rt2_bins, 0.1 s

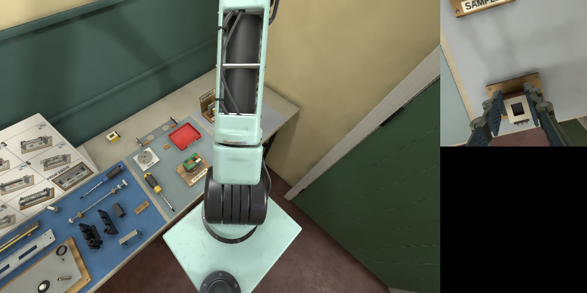R 300 -336 62, 0 0 -100, 2 -100 0, 35. Base. Camera -29 89 744, 39 -35 -85, -67 -74 0

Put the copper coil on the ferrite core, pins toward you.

0 128 128 127 128 128 128 205 128 128 128
